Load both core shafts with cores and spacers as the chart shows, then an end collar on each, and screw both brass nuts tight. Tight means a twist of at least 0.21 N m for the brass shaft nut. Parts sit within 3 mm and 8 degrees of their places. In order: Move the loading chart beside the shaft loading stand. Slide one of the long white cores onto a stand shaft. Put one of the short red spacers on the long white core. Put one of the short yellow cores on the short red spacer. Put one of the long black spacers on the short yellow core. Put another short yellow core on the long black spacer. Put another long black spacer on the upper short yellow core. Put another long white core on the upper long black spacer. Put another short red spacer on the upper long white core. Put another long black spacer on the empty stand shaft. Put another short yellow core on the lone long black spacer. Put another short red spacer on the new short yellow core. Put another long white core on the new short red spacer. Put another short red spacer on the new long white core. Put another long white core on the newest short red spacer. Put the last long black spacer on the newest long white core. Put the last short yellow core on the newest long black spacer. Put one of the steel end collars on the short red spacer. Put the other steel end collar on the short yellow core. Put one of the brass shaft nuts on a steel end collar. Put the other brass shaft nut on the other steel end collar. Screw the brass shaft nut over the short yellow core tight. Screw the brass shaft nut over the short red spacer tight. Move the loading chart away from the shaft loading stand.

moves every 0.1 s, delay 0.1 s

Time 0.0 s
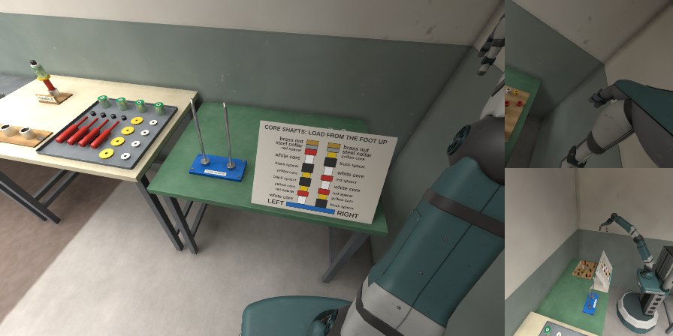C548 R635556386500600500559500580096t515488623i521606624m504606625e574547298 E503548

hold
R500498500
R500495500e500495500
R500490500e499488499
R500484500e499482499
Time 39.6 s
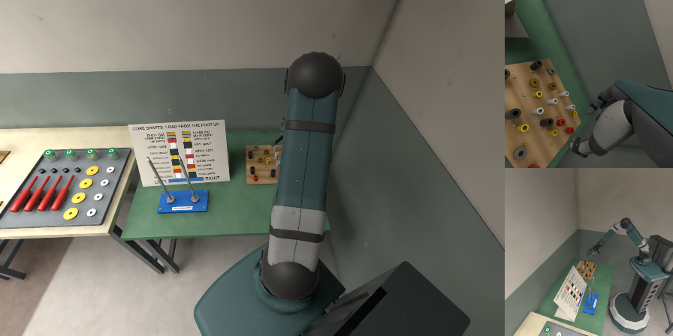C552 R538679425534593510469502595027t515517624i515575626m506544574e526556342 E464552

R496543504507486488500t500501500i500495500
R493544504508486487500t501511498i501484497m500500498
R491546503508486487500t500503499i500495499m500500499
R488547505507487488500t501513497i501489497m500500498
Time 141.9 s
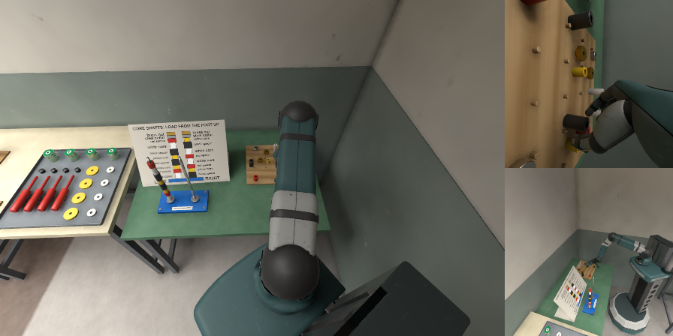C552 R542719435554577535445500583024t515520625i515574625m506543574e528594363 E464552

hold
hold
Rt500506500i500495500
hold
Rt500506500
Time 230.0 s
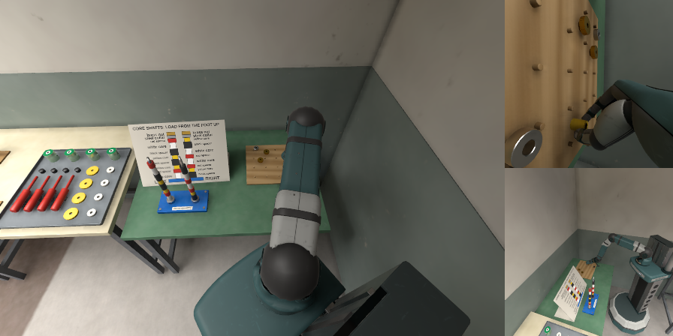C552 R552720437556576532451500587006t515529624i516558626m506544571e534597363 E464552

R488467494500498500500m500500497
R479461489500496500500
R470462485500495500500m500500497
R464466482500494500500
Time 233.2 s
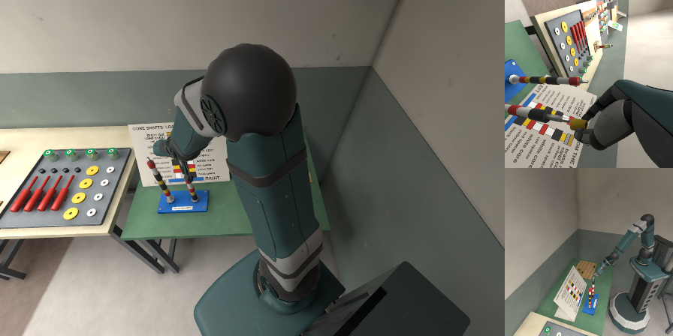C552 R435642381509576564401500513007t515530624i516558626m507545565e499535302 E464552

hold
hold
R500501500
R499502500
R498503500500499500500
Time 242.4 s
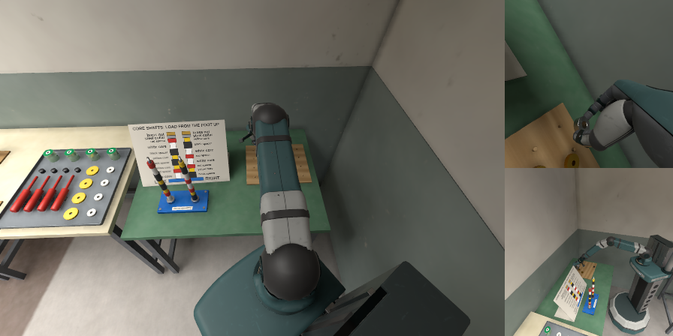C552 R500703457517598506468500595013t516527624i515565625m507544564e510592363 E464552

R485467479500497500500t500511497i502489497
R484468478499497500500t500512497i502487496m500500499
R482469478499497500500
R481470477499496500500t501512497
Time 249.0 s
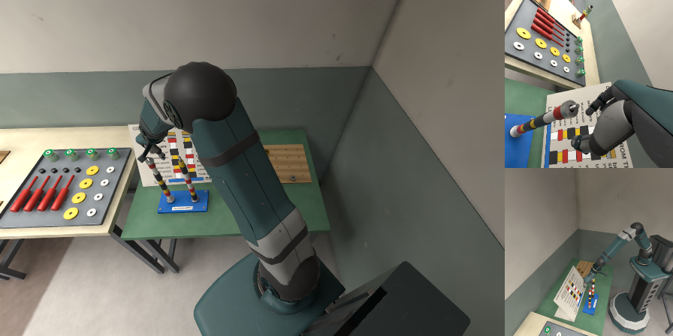C552 R416654391510599513419500558027t514518624i515576626m507543570e483547319 E464552

R547511530499513501500
R551514523499514502500
R553516518499514502500
R554518513499514502500
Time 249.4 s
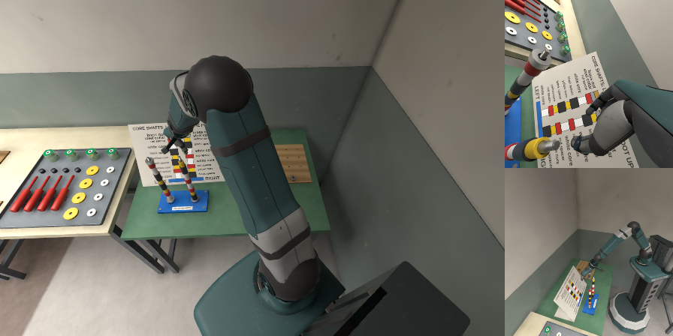C552 R436660401509599509432499573027t514517624i515576626m506543574e489548324 E464552

R554520510498514502500m500500501
R555521508498514502500
R556522506499514502500
R555522503499514502500
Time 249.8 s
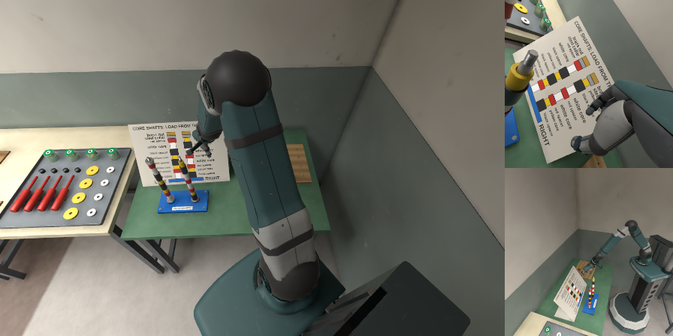C552 R458669404507600505448499585027t514517624i515576626m506543574e496548328 E464552

R554523502499515503500
R553524502499515503500
R554525502499516503500
R554524502499516503500
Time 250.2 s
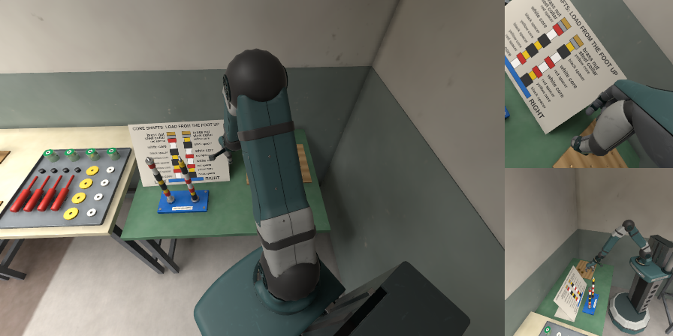C552 R479679405503600502469499595027t514517624i515576626m506543574e503551334 E464552

R554523502499516503500
R554524503499516502500
R554525503499515502500
R554525504500515502500
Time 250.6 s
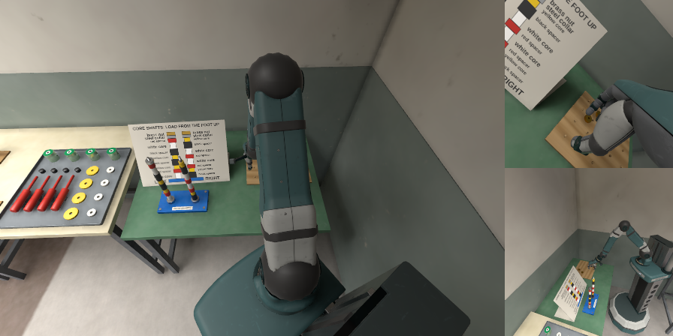C552 R501689406499600500491500600027t514517624i515576626m506543574e511556342 E464552

R554524504500516503500
R554525505500516503500
R553525506500515502500
R553525507500514502500
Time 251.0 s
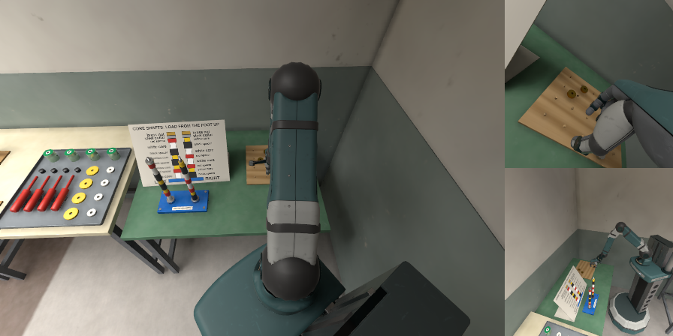C552 R522700408495600501514500599027t514517624i515576626m506543574e522564349 E464552

R554524508500514502500
R552523509501513501500
R548521509501512501500
R539516508501509500500
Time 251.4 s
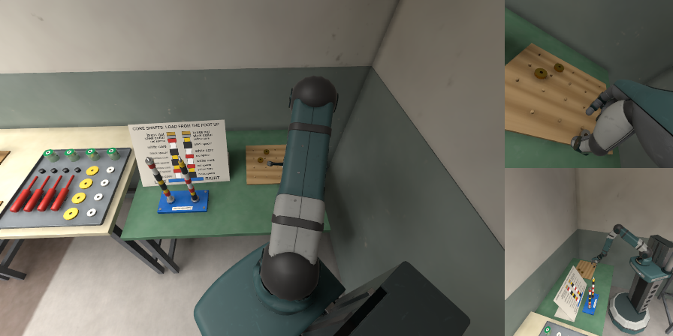C552 R542709412492600502533500595027t514517624i515576626m506543574e534574354 E464552

R529510506500506500500
R516505503
R507501501
hold
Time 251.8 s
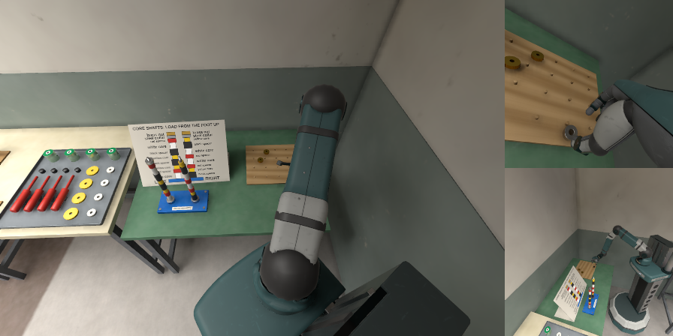C552 R550712414492600503538501593027t514517624i515576626m506543574e538578355 E464552

R501499500
R500501500
R499508500
R499516500
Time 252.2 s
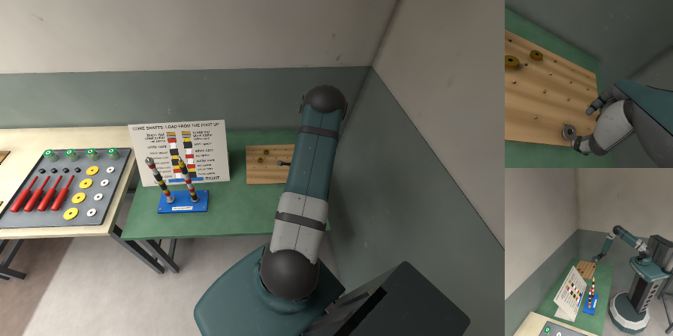C552 R550713414492600503538501593027t514517624i515576626m506543574e539579355 E464552

R499521500
R500522500
R500520499
R500516499
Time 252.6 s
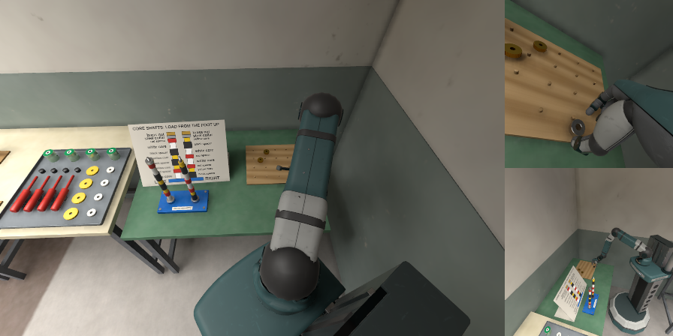C552 R550722414492600503537501593027t514517624i515576626m506543574e539586358 E464552

R500509500
R500503500
hold
hold
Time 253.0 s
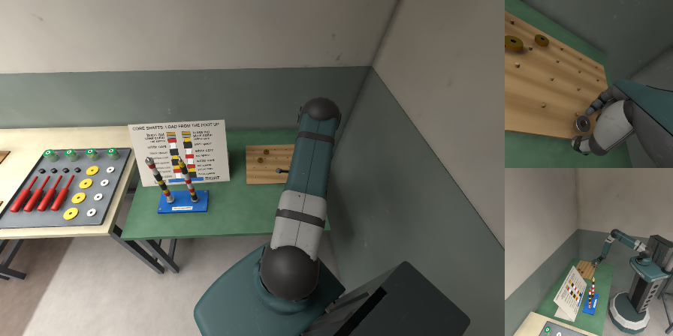C552 R550725414492600503537500593027t514517624i515576626m506543574e540588359 E464552

Rt501505501i500494500
hold
Ri500494500
Rt500505500i500494500
Rt500506500i500494500
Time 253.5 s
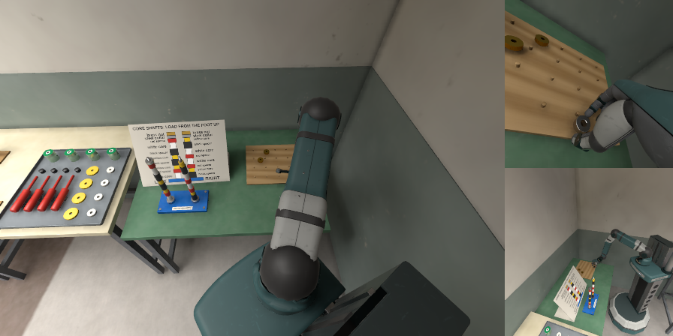C552 R550725414492600503537500593020t515522625i515571626m506543574e540588359 E464552

Rt500506500i500494500
Rt500506500i500493500
Rt500503500i500498500
Rt500505498i501494498m500500499
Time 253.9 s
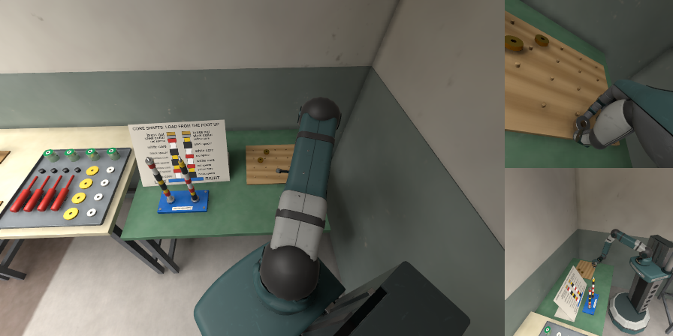C552 R550725414492600503537500593012t515527625i515565626m506543574e540588359 E464552

Rt501510497i502489497m500500497
Rt501514495i502486495
Rt501514496m500500497
Rt501514496i502486496m500500497
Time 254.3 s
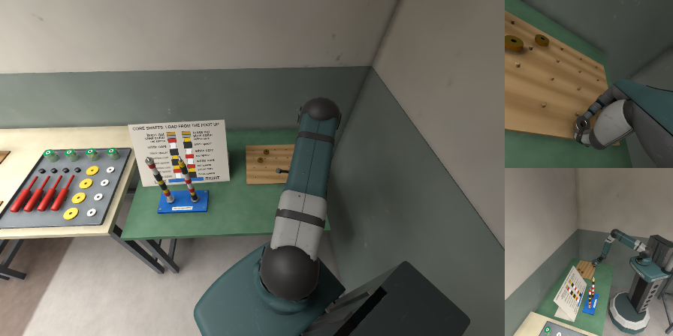C552 R550725414492600503537500593010t515528624i515564625m506543572e540588359 E464552

Rm500500497
Rm500500497
hold
Rm500500497
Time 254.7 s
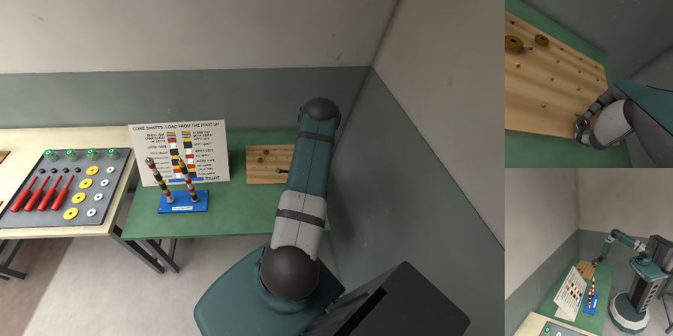C552 R550725414492600503537500593010t515528624i516564626m506543568e540588359 E464552

hold
Rm500500497
R500498500
R499489500m500501498
R498478499500499500500
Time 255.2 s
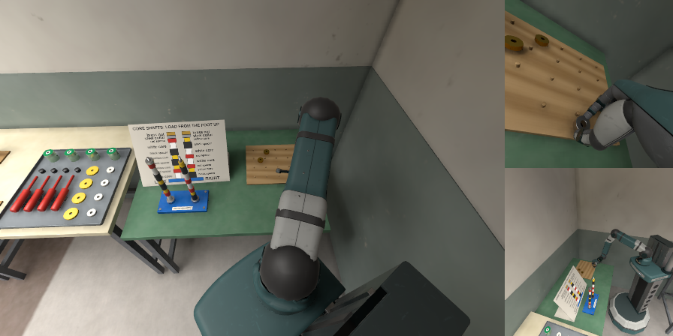C552 R550724414492600503537501593011t515528624i516564626m506544564e539587358 E464552

R492470497500498500500
R484467496500497500500
R477468494500496500500
R472470493500494500500
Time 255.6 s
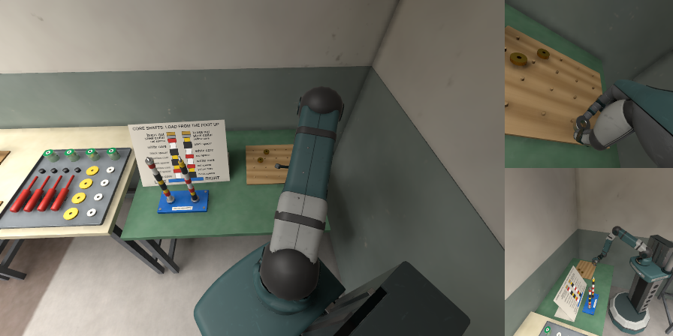C552 R545711412492600503534500594011t515528624i516564626m506544564e535575354 E464552

R469473492500494500500
R467476491500493500500
R466477491499493500500
R465477492499493500500
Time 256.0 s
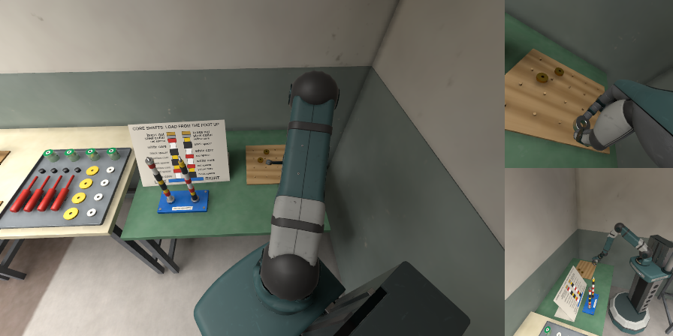C552 R533701408492600502526500597011t516528624i516564626m506544564e527564349 E464552

R464477492500493501500
R464477492500493500500
R464478491500492500500
R463479491500492500500
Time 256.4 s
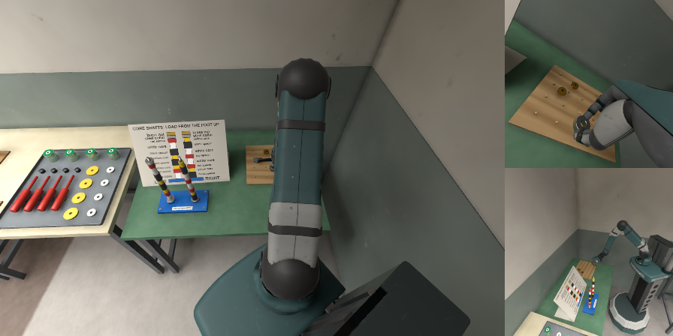C552 R519691405492600502515500599011t516528624i516564626m506544564e520556342 E464552

R464479491499492500500
R464478491499492500500
R465477491500492500500
R465477491500492500500
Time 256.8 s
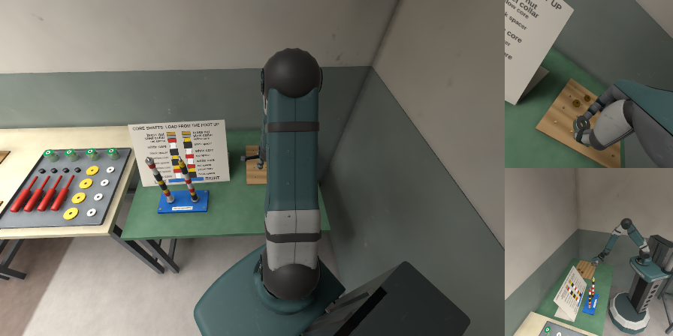C552 R504682401492600500503500600011t516528624i516564626m506544564e513549334 E464552

R464478491499492500500
R464479491500492501500
R464479490500492501500
R464478489500492500500
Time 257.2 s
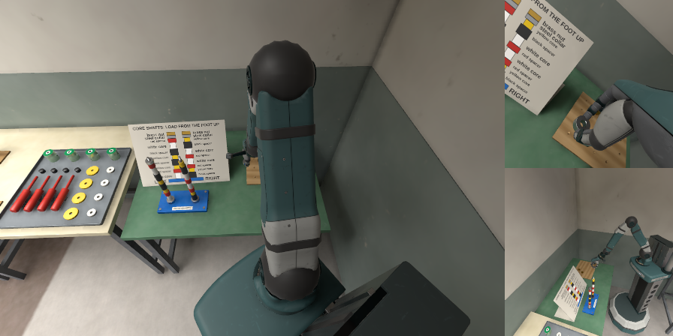C552 R490672397492600500491500600011t516528624i516564626m506544564e509543325 E464552

R464478490500491500500
R464478491500492500500
R464477491499492500500
R464477490499492500500
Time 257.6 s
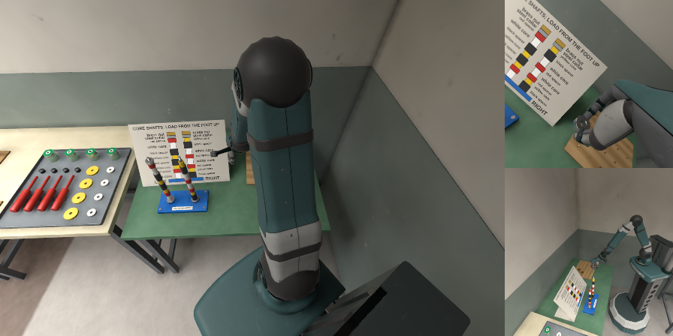C552 R476663393492600498479500598011t516528624i516564626m506544564e506539317 E464552

R464477490500492500500
R463477490500492501500
R463477490500492501500
R463478490500492500500
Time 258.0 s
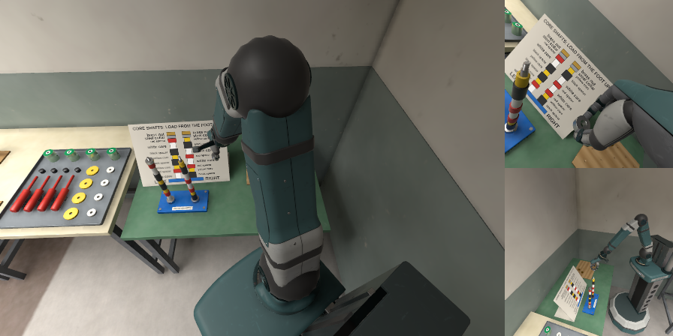C552 R462654389492600497468500595011t516528624i516564626m506544564e504536310 E464552

R463479490500492500500
R462481490500492500500
R461484490500492500500
R463489490500492500500
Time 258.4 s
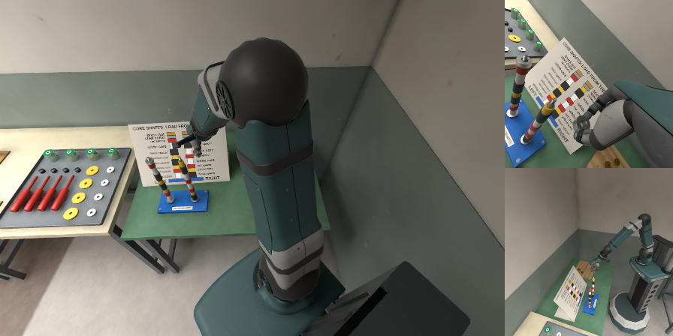C552 R447645385493600497456500590011t516528624i516564626m506544564e502535306 E464552

R469497491500494500500
R477503492500496500500
R487504495500498501500
hold
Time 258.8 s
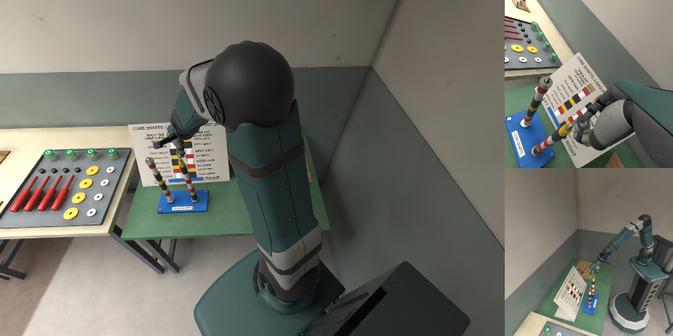C552 R436644382493600496449500586011t516528624i516564626m506544564e499536307 E464552

hold
hold
hold
R500502500
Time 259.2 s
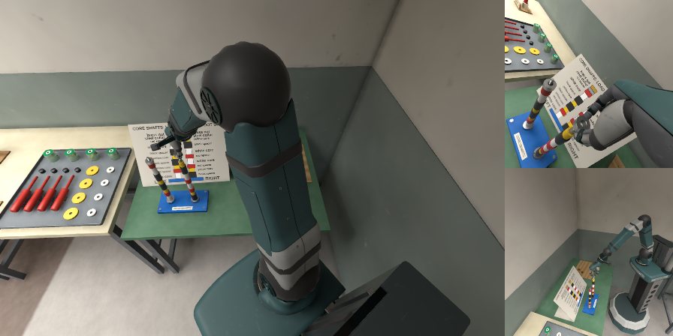C552 R435644382492600496449500586011t516528624i516564626m506544564e498536307 E464552

R500504500
R500505500
R500505500
R500505500t502514497m500501499
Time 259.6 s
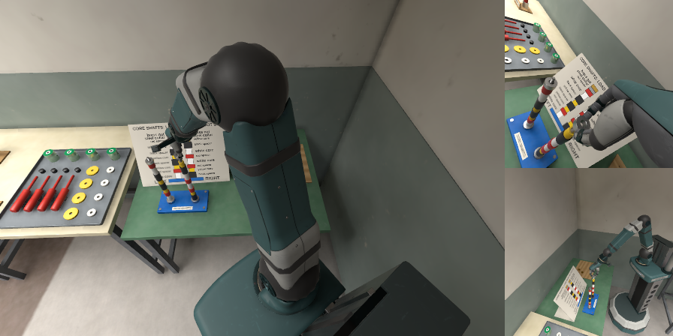C552 R435646382492600496449500586011t516528624i516564626m506544564e498537308 E464552

R501505500
R501504500
R500500500 B500500500
hold
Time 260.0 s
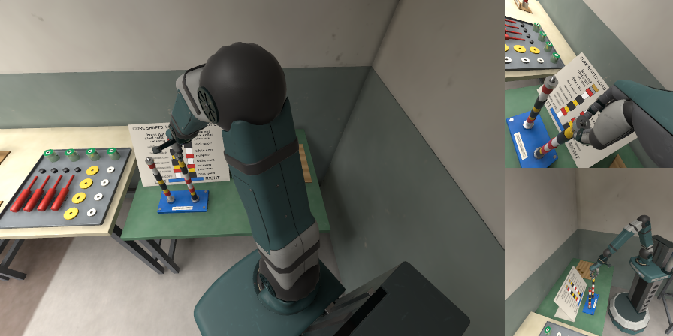C552 R435647382492600496449500586011t516528625i516564626m506545563e497537308 E464552

hold
hold
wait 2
R500498500
R501495500
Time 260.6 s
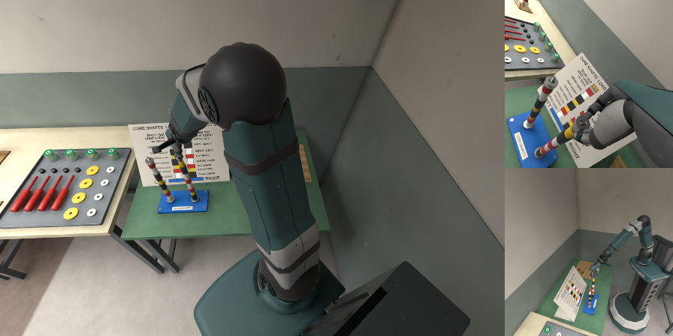C552 R435647382492600496449500586011t516528625i516564626m506545563e498537308 E464552

hold
R500498500
hold
hold
